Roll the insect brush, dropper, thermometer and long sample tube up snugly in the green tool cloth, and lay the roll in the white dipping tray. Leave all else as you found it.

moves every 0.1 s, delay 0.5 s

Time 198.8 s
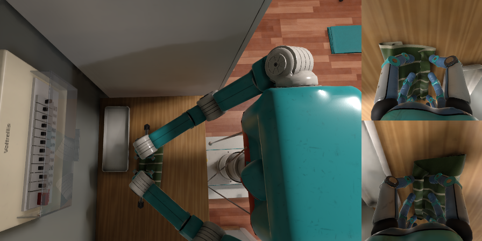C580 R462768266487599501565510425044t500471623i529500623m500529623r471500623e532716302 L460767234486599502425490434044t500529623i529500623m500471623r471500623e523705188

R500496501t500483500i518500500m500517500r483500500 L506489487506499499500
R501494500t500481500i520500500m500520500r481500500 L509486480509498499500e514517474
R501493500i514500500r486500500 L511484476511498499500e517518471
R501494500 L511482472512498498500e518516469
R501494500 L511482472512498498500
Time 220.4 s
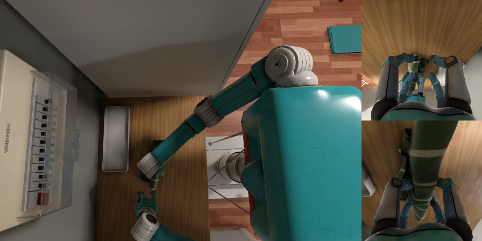C580 R474767249501600500564500424029t500480622i521500622m500522622r478500622e529713296 L467751216489595529429514431044t500529623i529500623m500471623r471500623e534716165

R495493502500500501500m500497499r503500500
R490490506
R485489511500499502500i498500500
R481489517500498504500
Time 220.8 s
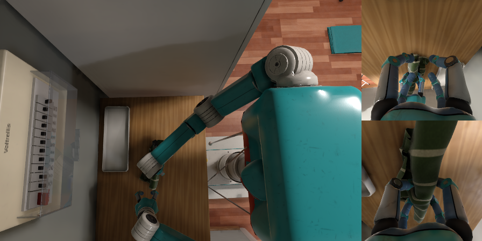C580 R474767249501600500564500424028t500480622i521500622m500522622r478500622e529713296 L467751216489595529429514431044t500529623i529500623m500471623r471500623e534716165

R478491522500497506500t500502500r503500499
R477492524500497507500
R477493525500497507500m500497499
R476494524500498507500i498500499r503500499
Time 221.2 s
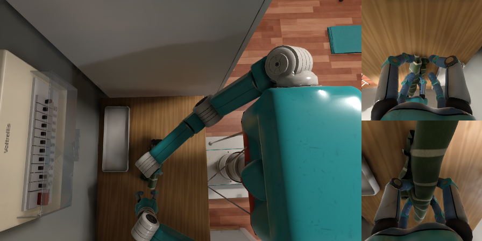C580 R472765250500600500564500424027t500480622i521500622m500521622r479500622e527712297 L467751216489595529429514431044t500529623i529500623m500471623r471500623e534716165

R476496523500498507500t500502499m500497499r503500499
R476498522500498507500
R476499520501498507500
R476500519501498508500i498500500
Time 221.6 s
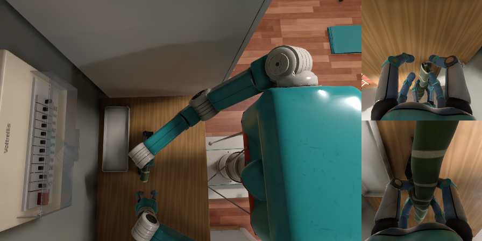C580 R463762259492600500567505426026t500481622i520500622m500520622r479500622e524711303 L467751216489595529429514431044t500529623i529500623m500471623r471500623e534716165

R477500516500498508500
R477501513500498509500
R478501509500499509500
R479503506500499509500
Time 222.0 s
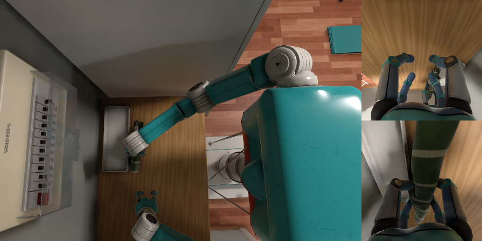C580 R452761269482598500569512428025t500481622i519500621m500520622r480500622e522709309 L467751216489595529429514431044t500529623i529500623m500471623r471500623e534716165

R481504503500500508500
R484505501500500507500
R487506500
R489507501500500503500
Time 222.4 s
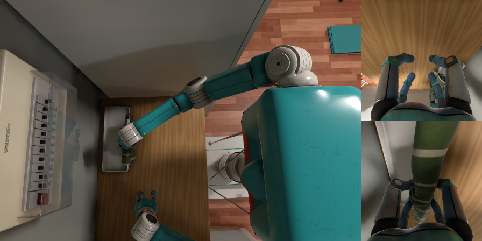C580 R441762276471596500569521431025t500482622i519500622m500520622r480500622e519707313 L467751216489595529429514431044t500529623i529500623m500471623r471500623e534716165

R490506500
R491506500500500502500
R491506500500500502500
R493506500500500502500
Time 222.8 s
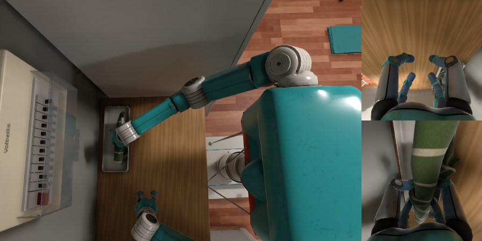C580 R432765278460592500566529431024t500482622i519500622m500520622r480500622e517705311 L467751216489595529429514431044t500529623i529500623m500471623r471500623e534716165

R495504499
R497502500500500501500
R499500500
hold
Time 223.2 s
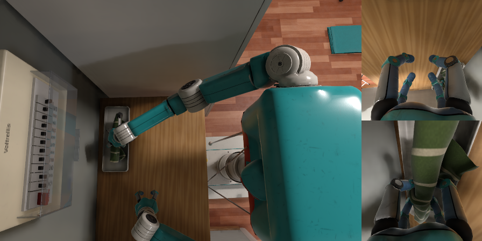C580 R427768279457590500565531431024t500482622i519500622m500519622r480500622e514701307 L467751216489595529429514431044t500529623i529500623m500471623r471500623e534716165

hold
hold
hold
hold
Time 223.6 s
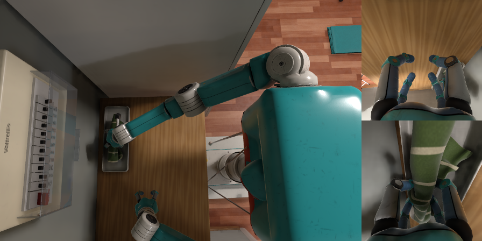C580 R424771279455590500565532431024t500482622i519500622m500519622r480500622e512697303 L467751216489595529429514431044t500529623i529500623m500471623r471500623e534716165

hold
hold
R500499500
R500501500
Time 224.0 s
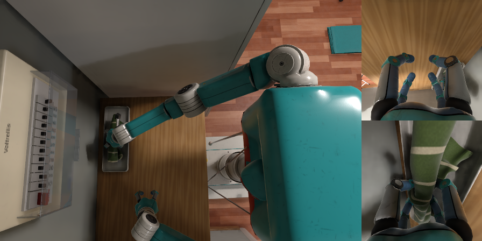C580 R424771279455589500565533431024t500482622i519500622m500519622r480500622e511697302 L467751216489595529429514431044t500529623i529500623m500471623r471500623e534716165

hold
R501499500
Rt500499500i501500500m500501500r501500500
Rt500495501i504500501m500504501r497500501
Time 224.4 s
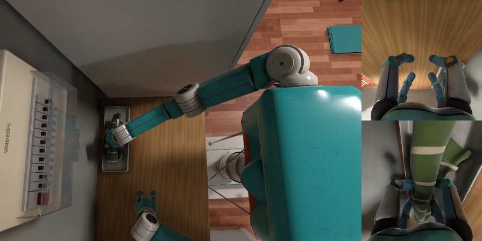C580 R424771279455589500565533431024t500482622i519500622m500519622r480500622e512697303 L467751216489595529429514431044t500529623i529500623m500471623r471500623e534716165

Rt500493501i506500501m500507502r494500501
Rt500494501i506500501r494500501
hold
Rt500496500i506500500m500507501r496500500
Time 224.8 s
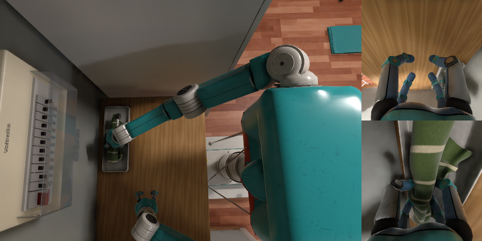C580 R424772279455589500565533431023t500482622i519500622m500518621r480500622e511696301 L467751216489595529429514431044t500529623i529500623m500471623r471500623e534716165

R501498500t500494500i509500500m500510501r494500500
R502497500t500496500m500510501r496500500
R502496500t500492500i514500500m500516500r492500500
R502496500t500496500i510500500m500513500r496500500
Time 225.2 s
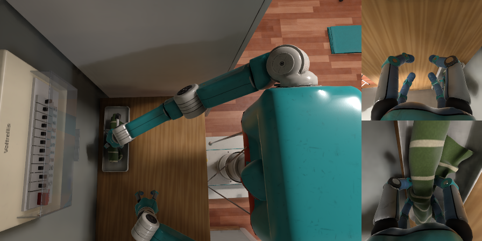C580 R424772279455589500565533431033t500476623i523500623m500522622r476500623e511696301 L467751216489595529429514431044t500529623i529500623m500471623r471500623e534716165

R503496500t500491500i515500499m500519499r490500500
R504496500t500496500i509500500m500513500r495500500
Rt500489500i510500500m500519499r489500500
R502497500t500495500i500500501m500512500r494500500
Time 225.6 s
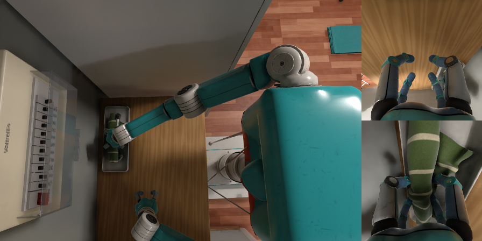C580 R424772279455589500565533431044t500470623i530500623m500528623r471500623e511697302 L467751216489595529429514431044t500529623i529500623m500471623r471500623e534716165

R502497500t500491500i504500501m500516499r490500500
R502496500m500513499
R502494501i502500500
R502490500m500506500
